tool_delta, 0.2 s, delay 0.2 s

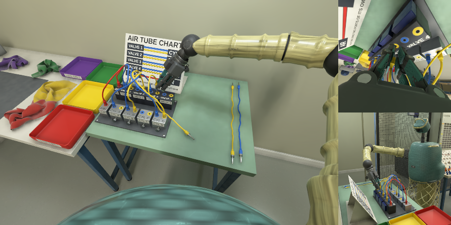R -38 497 613, -57 82 -10, 18 0 -98, 12. Camera 1446, 0 76 65, 100 0 0

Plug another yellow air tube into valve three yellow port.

R502499500500500500488
